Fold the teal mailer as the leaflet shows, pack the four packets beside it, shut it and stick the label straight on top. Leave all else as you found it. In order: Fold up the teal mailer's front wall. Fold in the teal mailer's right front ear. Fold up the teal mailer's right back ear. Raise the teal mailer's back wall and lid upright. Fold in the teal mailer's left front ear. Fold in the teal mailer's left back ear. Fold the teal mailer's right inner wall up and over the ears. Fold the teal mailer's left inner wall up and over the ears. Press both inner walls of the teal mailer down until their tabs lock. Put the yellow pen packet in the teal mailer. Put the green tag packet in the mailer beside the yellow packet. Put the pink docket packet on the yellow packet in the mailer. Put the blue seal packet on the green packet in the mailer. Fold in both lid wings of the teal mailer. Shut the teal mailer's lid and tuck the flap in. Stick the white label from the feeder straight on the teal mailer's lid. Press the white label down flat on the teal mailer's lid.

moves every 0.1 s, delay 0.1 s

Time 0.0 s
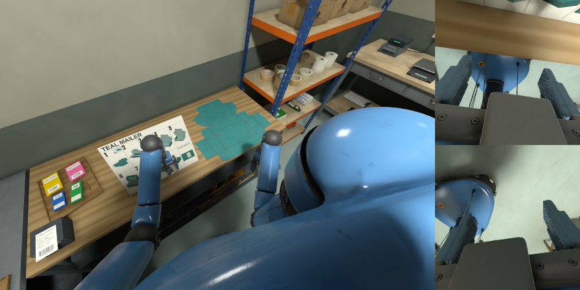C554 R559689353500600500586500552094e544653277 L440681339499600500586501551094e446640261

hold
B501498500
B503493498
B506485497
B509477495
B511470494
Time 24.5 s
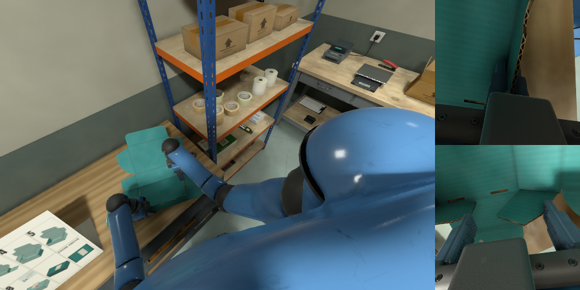C554 R453696347498600502466497594094e513645294 L419715301525596511535501406007e443652226

R509506477
R508509478
R507511480
R505512484
R503510491
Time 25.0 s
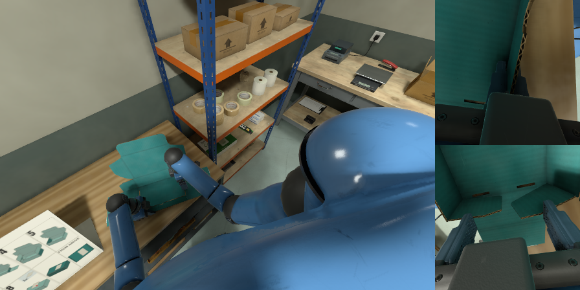C554 R457698337499600502466498594094e519649288 L419715302525596511535502406007e443652227

hold
R499505501
hold
L500513501
R499504502 L500507501
R500502503 L502500501
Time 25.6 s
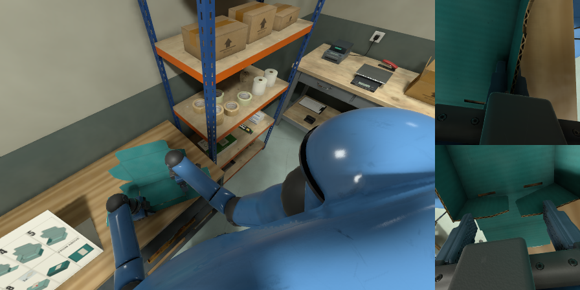C554 R457699335499600501466499594093e521649287 L420715301525596511535502406007e443652226

R505502507499499499500 L508499504498496501500
R510504511499497499500 L514500509499495501500
R515504514498495499500 L519500511499495501500
R518503516498495500500 L522500511499495500500
R518503518499495500500 L524500512500495500500
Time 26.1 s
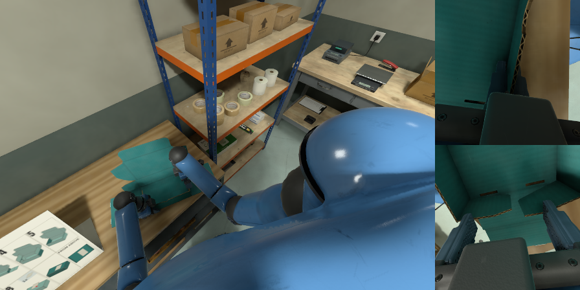C554 R463698341499600501461499592093e523649288 L428715304523597511542501409007e445653225

R517503519499495499500 L524500513500495500500
R517503518499495499500 L524500513500496499500
R516503517499495500500 L523501512500496499500
R514504516499495499500 L521501511500497499500
R512504513499496499500 L518501509500497499500
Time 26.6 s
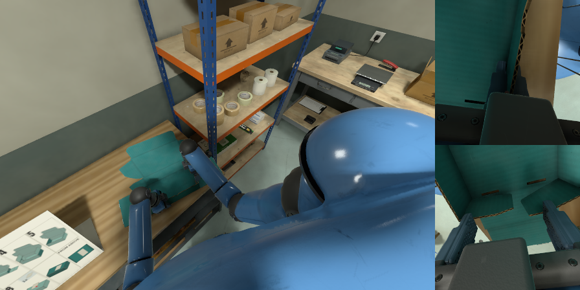C554 R471698349499600501453499588093e525649289 L439715310521597514550501414007e447653225

R507504508 L510501506
L504501503
hold
hold
R501506499 L500500501500502499539
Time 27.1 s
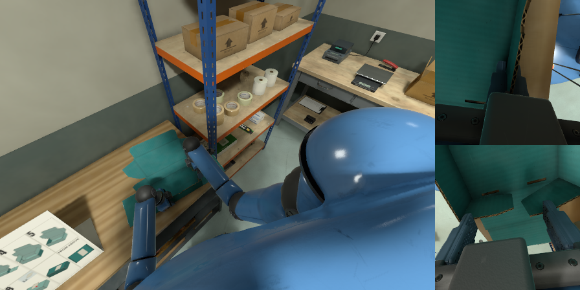C554 R474698352499600501450499587093e525649291 L443715312521597515553501415007e447652226

R502509499 L500500501500503499500
R503511498 L500499501
R504513498 L500499501499503499500
L499499501499504499500
R502513499 L498498501500503499500
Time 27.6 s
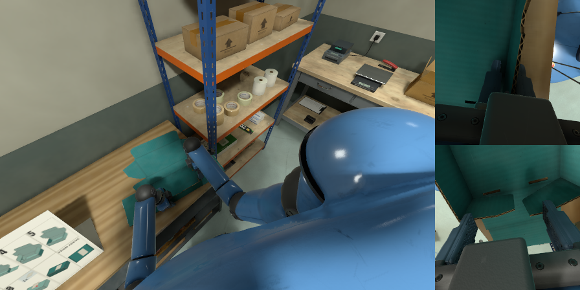C554 R474699352499600500451499587093e525649291 L443715312522597513550501413034e447652227

L495488498503502501500
L490476493505500503500
L484465488506496505500
L479459486506492506500
L480467485504486505500
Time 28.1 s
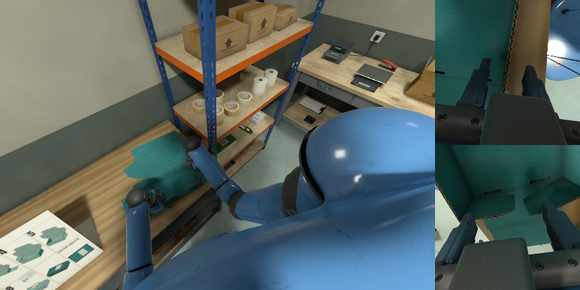C554 R474699352500600500451500587093e525649291 L436699307514596523554512416046e449653218

L483480486501480502500
L486491488500472499500
R501513500 L488497489499464497500
L489500488499461496500
L489500488500462495500
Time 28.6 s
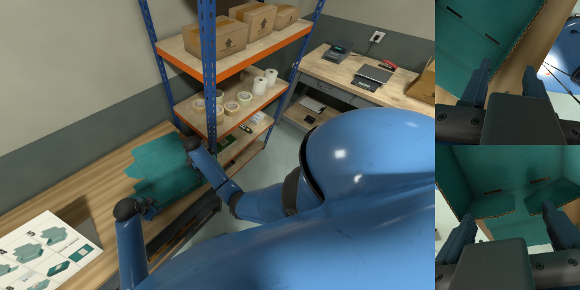C554 R474699352500600500451500587093e525649291 L429694299501596528590511458046e452653208

L490500490500466496500
L492500492499472497500
L495500497499483498500
hold
hold
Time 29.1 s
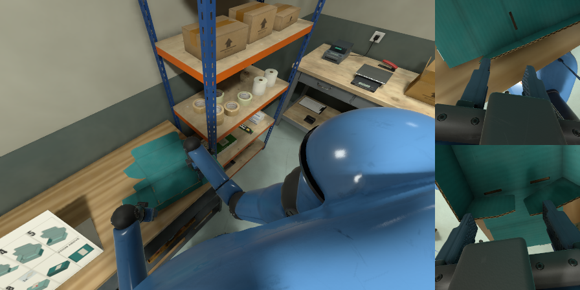C554 R474699352500600500451500587093e525649291 L425693294494596527600506499046e453653205

hold
hold
hold
L501501502
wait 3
L497502501501488499460
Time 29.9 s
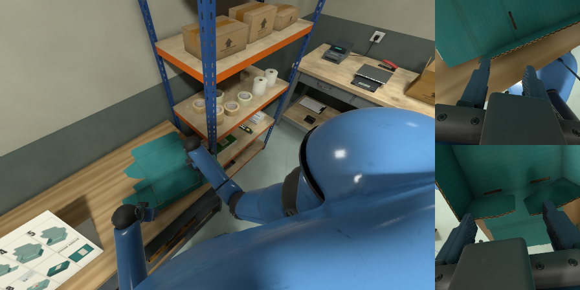C554 R474699352500600500451500587093e525649291 L426693294494596527600506498046e453653205

L495503499502476498460
L495503499502472498460
L495504499501472497500
L496509500501476497460
L496515502500481498471
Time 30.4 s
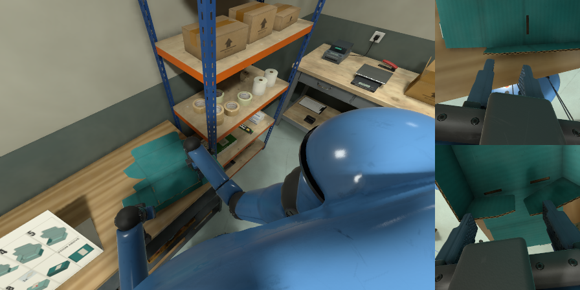C554 R474699352500600500451500587093e525649291 L424694293487596526593503537029e453652203

L495523505498490498500
L493527509497497498500
L487519518496500498500
L483508527495500497500
L486501532495500497500
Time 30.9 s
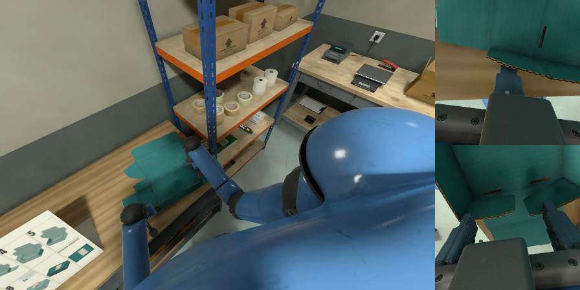C554 R474699352500600500451500587092e525649292 L419705298487597519585501553000e450653214

L493501534494500497500
L502501533495500497500
L510500530496500497500
L518500524496500497500
L525501519496500498500
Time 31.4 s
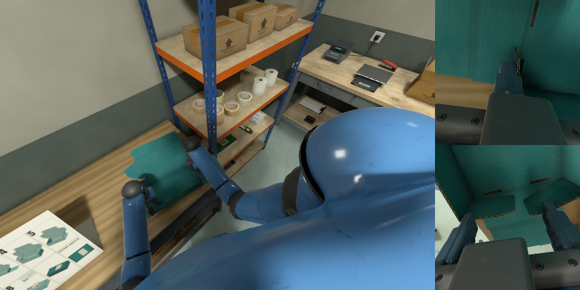C554 R474699352500600500451500587092e525649291 L420705314493599510585501553000e445651233

L528502512496500498500
L529501505496500497500
L526502499497500497500
L521502497498500498500
L513501497
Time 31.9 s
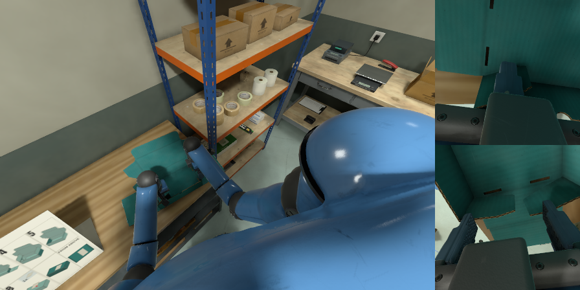C554 R474699352500600500451500587093e525649291 L434706317497600504585501553000e447651236

L502501500
L481502505502500501500
L462502508504500503500
L450502502505500504500
L445503494506500502500
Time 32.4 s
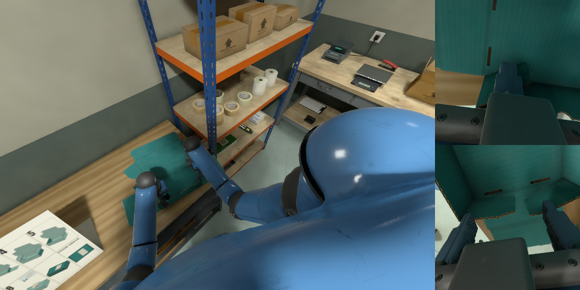C554 R474699352500600499451500587092e525649291 L426705318495600508585500553000e445651235

L446503495512499494500
L448501502518499485500
L450499509521499482500
L452499514520498482500
L461499520515498485500
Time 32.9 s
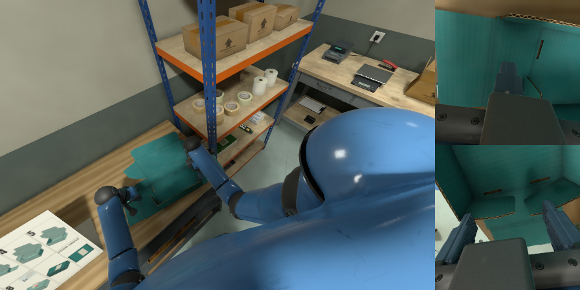C554 R474699352500600500451500587093e525649292 L398706317515592536580468550000e435650234

L470498526509499490500
L479499531506500492500
L486500533505500492500
L502502530507500488500
L516503525510500484500
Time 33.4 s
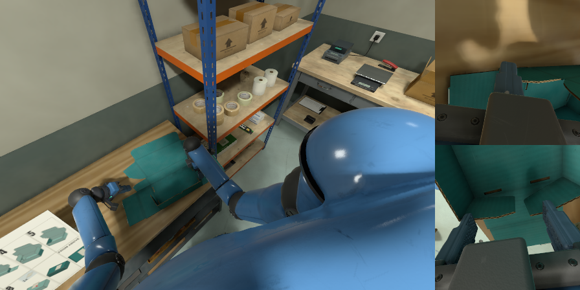C554 R474699352500600500451500587092e525649291 L385705332532580551571444543000e419642247

L519502517510499485500
L516501508508498490500
L516501495506496497500
L518501485506493503500
L522501483507489508500
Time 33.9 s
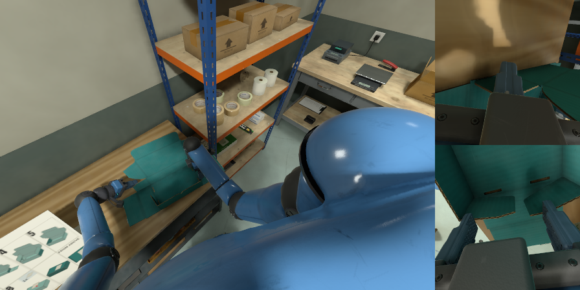C554 R475699352500600500451500587092e525649291 L394705335542564564558427536000e425646240

L525500486507487512500
L530501490503489516500
L532501495498493519500
L531499502491498520500
L529498508486501519500
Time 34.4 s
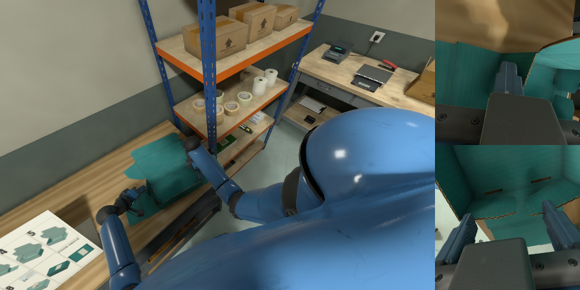C554 R474699352500600499451501587092e525649292 L407704329514567573568440542000e444653222

L524498515482503518500
L520500521479504516500
L513500526480503514500
L507501527484502512500
L503500519490501507500
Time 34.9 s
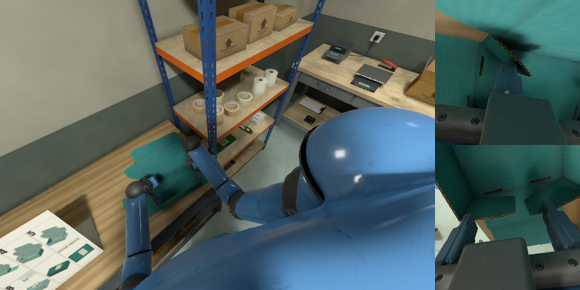C554 R474699352500600499451501587093e525649291 L420703338489589544584484552000e445650237

L500499507
L499497492498500500500
L499494482498500499500
L498490475495500499500
L497488472492500500500
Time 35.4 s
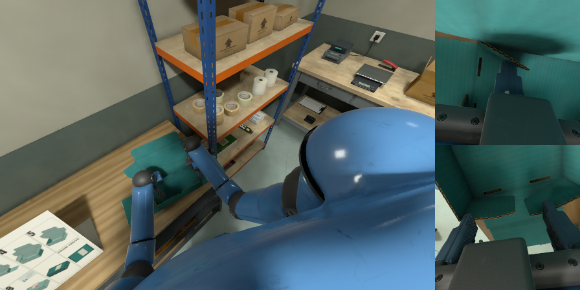C554 R474699352500600500451500587093e525649291 L420701335486592537585492553000e445651235

L494484472489501501500
L493483474488501500500
L494489485492500500500
L497497496
hold
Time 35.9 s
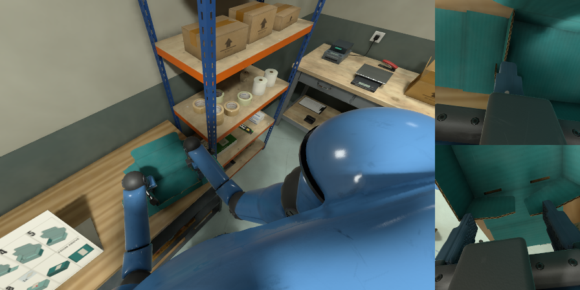C554 R474699352500600500451500587093e525649291 L418693322486596523585500553000e445651233

L499501502499500500500
hold
hold
L500501502500500500540
L500501502500500500540
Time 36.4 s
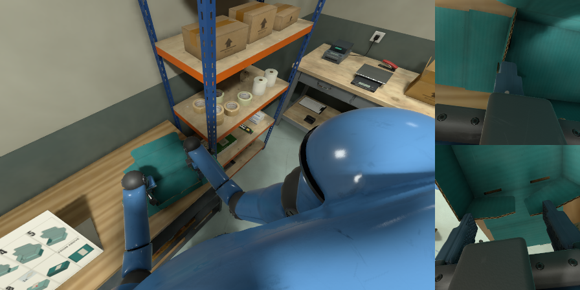C554 R474699352500600500451500587093e525649291 L418693322486596522585501553000e445651233

L499501502500500500540
L499501502499500500540
L499501502499500500540
L500501502500500500527
hold
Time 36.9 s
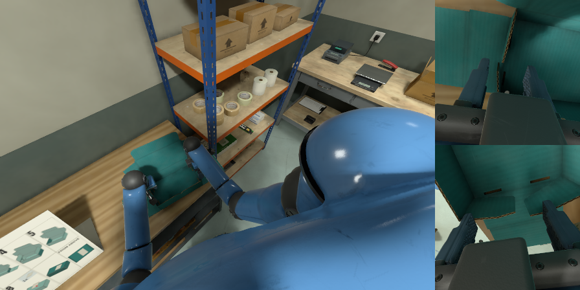C554 R474699352500600500451500587093e525649291 L418693322485597522585501553056e445651234

hold
L499503502
L500515500
L501528498
L501535500500499500500
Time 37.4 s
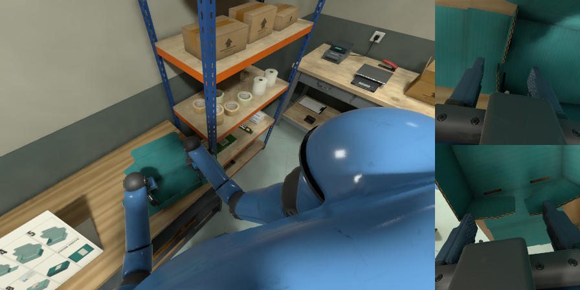C554 R474699352500600500451500587093e525649291 L418699321485596522585501553062e445652232

L500537503
L498534506
L497528507
L498516505
L499505503
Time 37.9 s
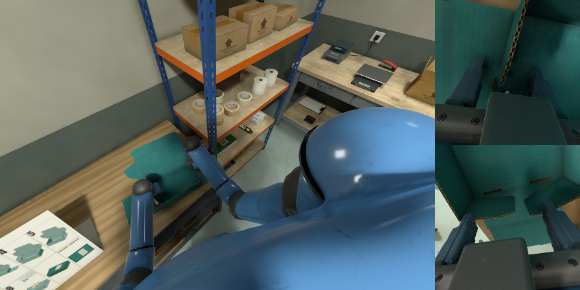C554 R474699352500600499451500587092e525649291 L418715323485596522584501554062e445651233

hold
hold
L500501502499500500460
L500501502499500500460
L499501502500500500460
hold
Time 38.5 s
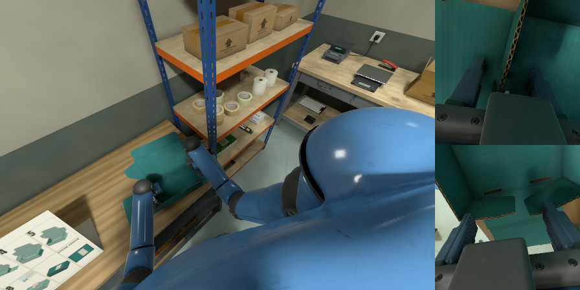C554 R474699352500600500451500587093e525649291 L418715323485597521584501554061e445651234

L500501502500500499460
L500501502500500499460
hold
hold
hold
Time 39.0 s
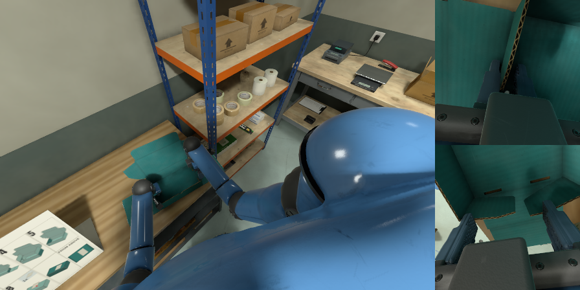C554 R474699352500600500451500587093e525649291 L418715323486597522584500554019e445651234

hold
hold
hold
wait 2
R497501508502500504460
R494490515503503508460
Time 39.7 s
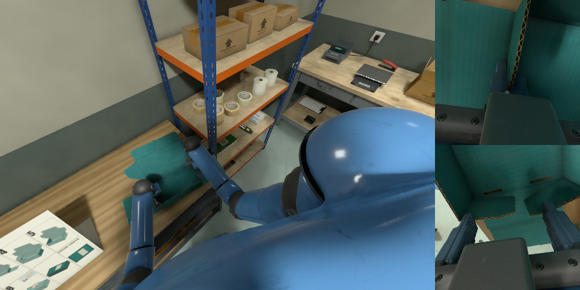C554 R474699352500600499451500587093e525649291 L418715323485597522584501554006e445651233

R498487518500511511460
R506490513494520511460 L500500500500500500500
R513496509491525511460
R516498508490527511460
R517499509490527511460
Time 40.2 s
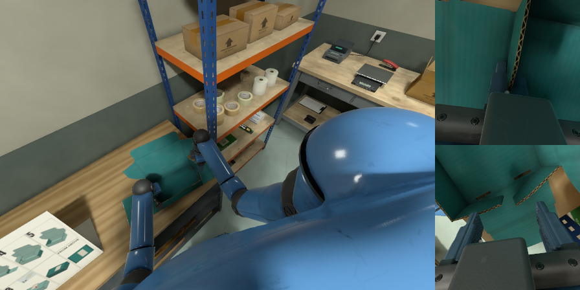C554 R477695359479598495481501598061e530649293 L418715322485597521584501554006e445651232

R516500511490527511460
R516500511490527511460
R515500509490525510466
R509500505494515506500
R503500501498505502500
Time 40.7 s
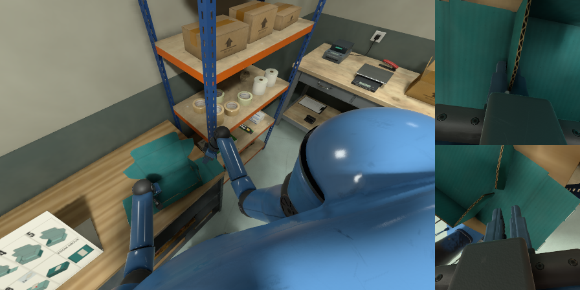C554 R486694364458590493527520594000e535650292 L418715322485597522584501554006e445651232

hold
hold
hold
hold
R501500499
hold
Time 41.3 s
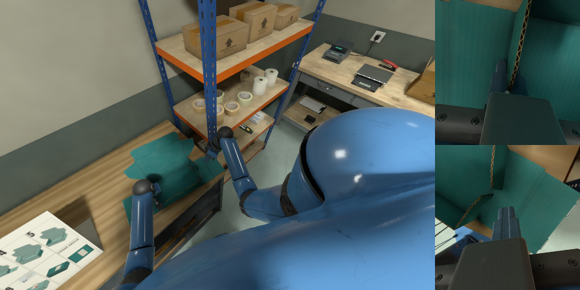C554 R486694364457590493528521594000e535650292 L418715322485597522584501554006e445651232

R501500499
hold
hold
hold
R492504503496511504500
R485509506491522507500
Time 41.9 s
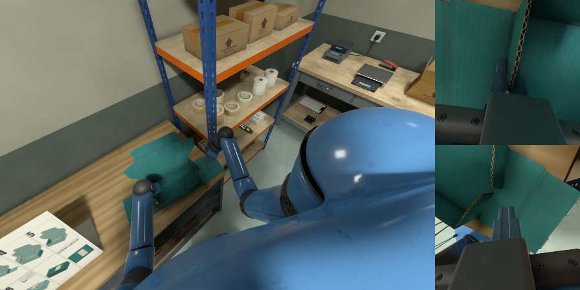C554 R486695364456590493530522593000e535650292 L418715322485597522584501554006e445651232

R483511507490526508500
R482509508490526509500
R482509508490526509500
R483510507491525508500
R484510503493521507500
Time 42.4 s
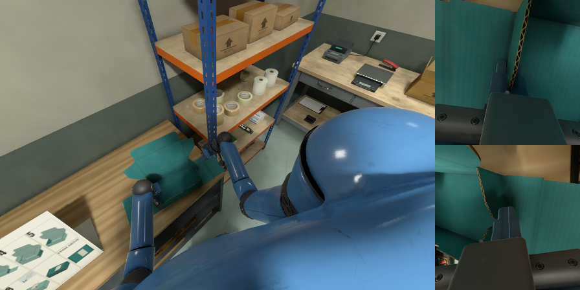C554 R476700368441581502563545563000e535650290 L418715322485597522584501554006e445651232

R485509498497516505500
R485507491502510502500
R484505484506505499500
R486502484506502497500
R493498489503500496500
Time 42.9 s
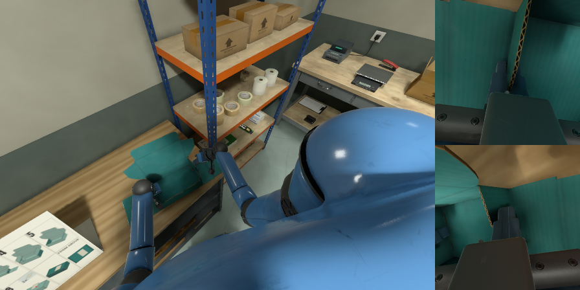C554 R467704364440578515574547548000e536652282 L418715323485597522584501554006e445651232

R511492499497498498500
R530487508491495500500
R539484511488494500500
R537484510489495500500
R523490506493497500500
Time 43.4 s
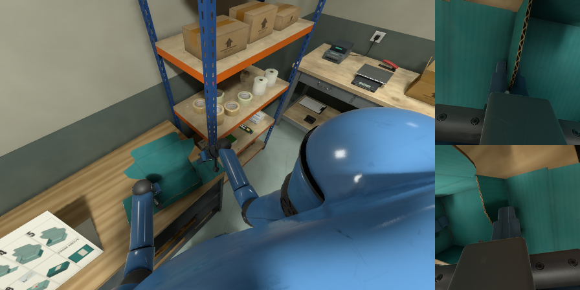C554 R479699365441581503572551548000e537651288 L418715322485597522584501554006e445651232

R508496502
hold
hold
hold
L500499500501500498500
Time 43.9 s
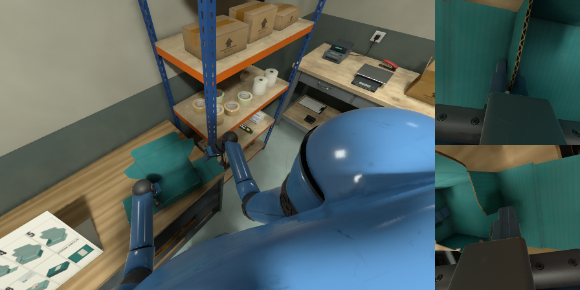C554 R483697366441581498571553547000e537651290 L418715323485597522584501554006e445651233

R504500502499499501500 L500499500502500497500
R521502509494497503500 L500499500502500497500
R540504516489496505500 L500499499502500496500
R546505519488495506500 L500500499503500496500
R542508519489495506500 L500500500503500496500
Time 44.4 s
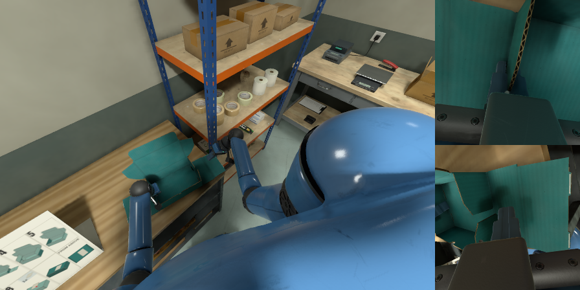C554 R494698371437577487566561543000e540647302 L418715322491596525584494554006e445652231

R534516516491497506500
R525524512493499507500
R513529507496500505500
R503529502498500502500
R495521497
